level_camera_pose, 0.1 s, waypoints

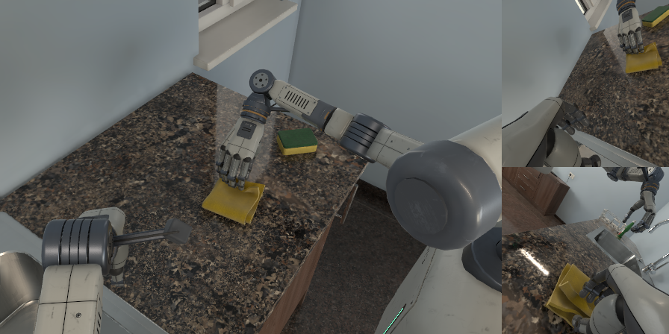R 35 691 643, -7 98 -20, -37 -21 -90, 27, tips 15 26 125, 21 68 125, 4 68 125, -12 68 122, -28 70 109. L -159 560 337, 0 100 0, 26 0 -96, 47, tips 15 -16 124, 21 -78 125, 4 -78 125, -13 -78 122, -28 -80 109. Camera 731, 6 71 70, 100 -8 0
R509673411493598480463479410027t500500500i500500500m500500500r500500500l500500500 L460640334500600500526500404047t500500500i500500500m500500500r500500500l500500500

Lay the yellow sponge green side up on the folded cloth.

R511671417495599488463487408026t500499499r499500501l501500500 L460640334500600500527500404046
